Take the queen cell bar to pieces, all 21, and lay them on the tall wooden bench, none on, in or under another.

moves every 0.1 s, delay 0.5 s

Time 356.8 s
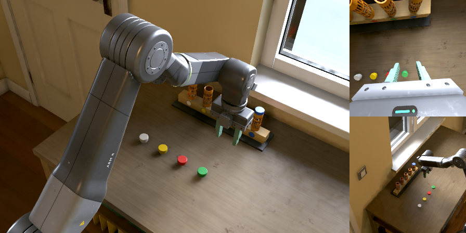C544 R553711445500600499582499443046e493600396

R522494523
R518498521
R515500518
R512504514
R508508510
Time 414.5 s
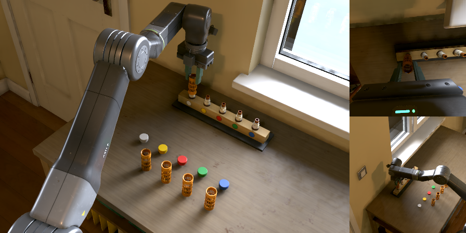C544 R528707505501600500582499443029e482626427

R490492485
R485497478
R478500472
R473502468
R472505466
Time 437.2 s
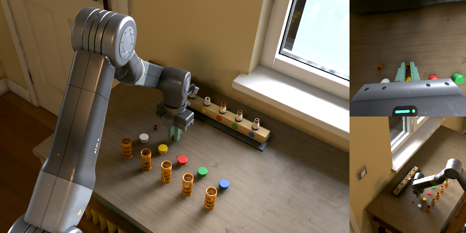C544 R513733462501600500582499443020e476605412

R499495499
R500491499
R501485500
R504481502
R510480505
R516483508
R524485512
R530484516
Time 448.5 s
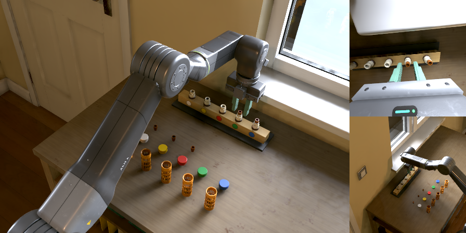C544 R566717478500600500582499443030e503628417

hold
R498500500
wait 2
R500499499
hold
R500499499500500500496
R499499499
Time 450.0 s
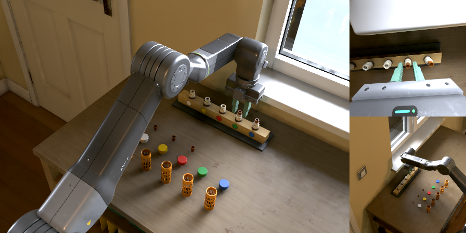C544 R566718478501600500582499443022e503628417

R499499500500500500496
hold
R499500499500500500497
hold
hold
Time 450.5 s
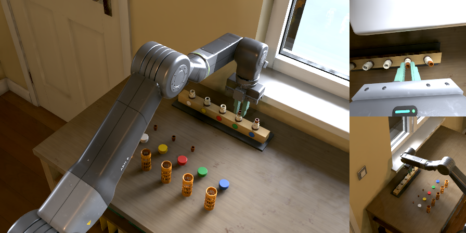C544 R566718478500600500582499443014e503628417

R500500499500500500497
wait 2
R499499499
R499498500
R500496500
R500495499
R500495499
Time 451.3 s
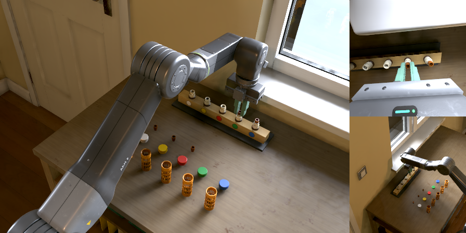C544 R566718478500600499582499443012e503629417

R499495499
R499494500
R500493500
R500493499
R499494499
hold
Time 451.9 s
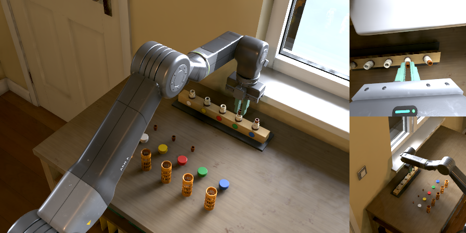C544 R566717478500600499582499443012e503628417

hold
hold
R499496498
R498493496
R495494491
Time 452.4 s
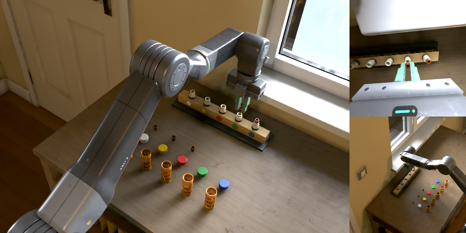C544 R566714478500600499582499443012e503627416

R491497485
R487499478
R483501472
R480506467
R478511464
R477515463
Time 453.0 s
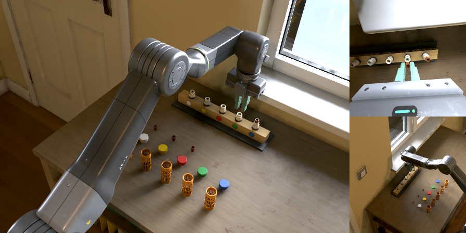C544 R565712477500600499582499443012e502624415

R477516464
R479516466
R482516469
R486516475
R489516480
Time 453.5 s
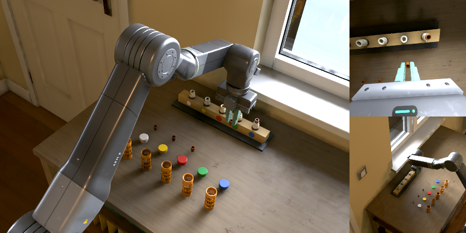C544 R556715462501600500582499443012e497611407

R492516486
R495516491
R497514495
R498510497
R498506498
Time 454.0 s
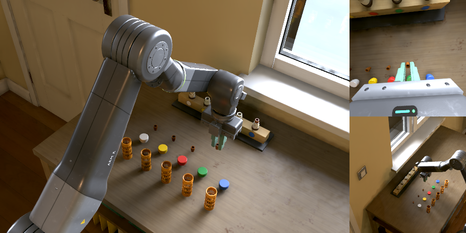C544 R546724445501600500582499443012e493603400

R499503499
hold
hold
R499500499500500500518
hold
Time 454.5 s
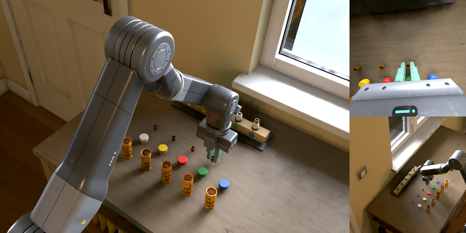C544 R543732441500600499582499443012e494605402

hold
hold
hold
hold
R500496500
R500491500
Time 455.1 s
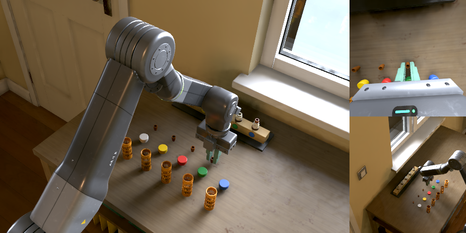C544 R543733441500600499582499443020e494605402

R501485501
R504481502
R509481506
R513483510
R519484516
R525484520
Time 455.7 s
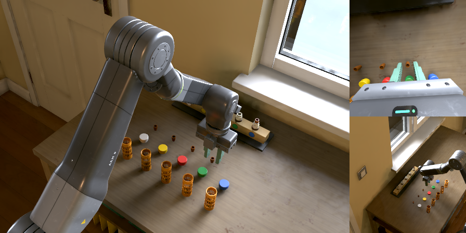C544 R543731441500600499582499443030e494604401

R529483522
R530482523
R530483524
R531485525
R529490523
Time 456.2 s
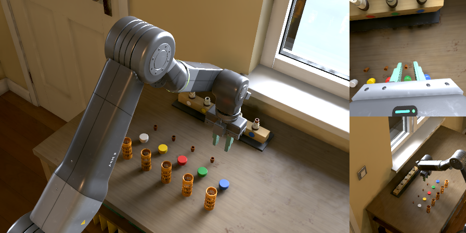C544 R550721447500600499582499443030e495604400

R525494521
R521497519501500499500
R518499518
R514503514
R509508509
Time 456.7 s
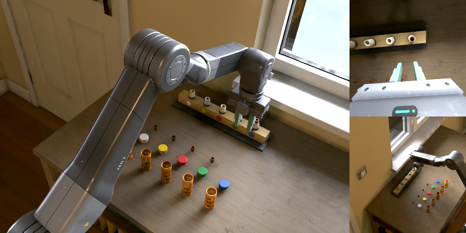C544 R567713459500600499582499443030e502613405

R504511505
R502512502
R500510500
R500506499
hold
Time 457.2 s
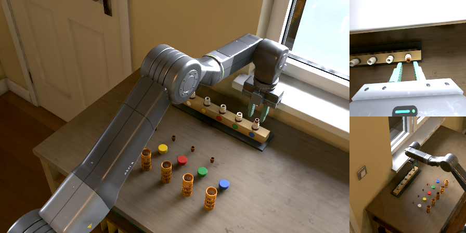C544 R578713469501600500582499443030e509627411

hold
hold
R499499499500500500496
hold
hold
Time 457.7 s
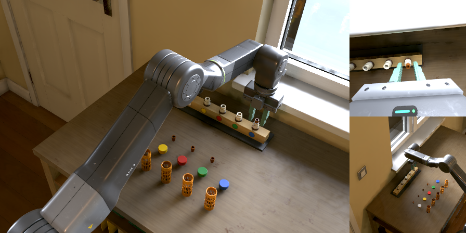C544 R579718470501600500582499443030e510631413

hold
R499499500500500500496
hold
R499499499500500500496
hold
R499499499500500500496
hold
R499499500500500500496
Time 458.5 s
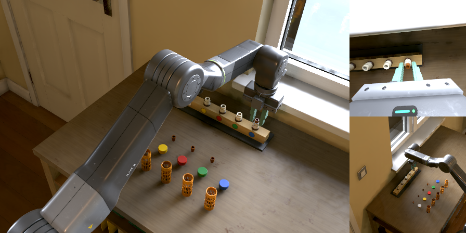C544 R579718469501600500582499443022e511631413

hold
R499499499500500500497
hold
hold
hold
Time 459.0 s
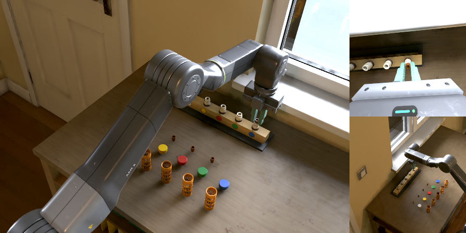C544 R579718469501600500582499443014e511631413

hold
R499497499
R499496499
R499495499
R499495499
R499494499
R499493499
R500493499
R500494500
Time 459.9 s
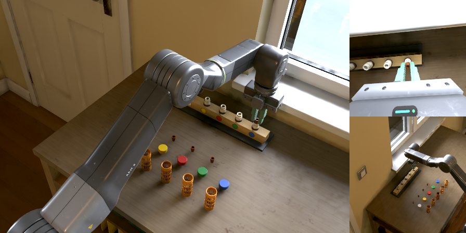C544 R579718469501600500582499443012e510631413

R499495500
hold
hold
hold
R499496498
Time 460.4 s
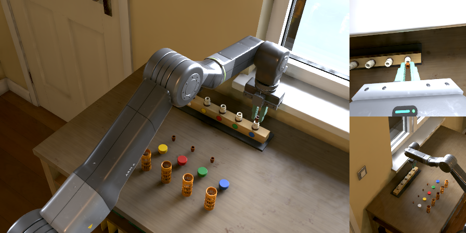C544 R579715469500600499582499443012e510630413

R498494496
R495494491
R492497485
R488498477
R485500470
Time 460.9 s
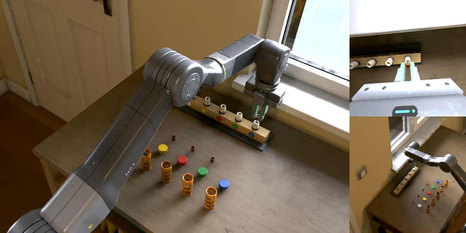C544 R579714469500600499582499443012e510629413

R482504465
R481508462
R481513461
R482516461
R483517464
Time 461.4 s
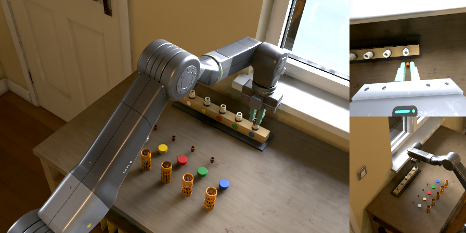C544 R575712462501600500582499443012e508622409

R485516468
R487516474
R489516479
R492517485
R495518490
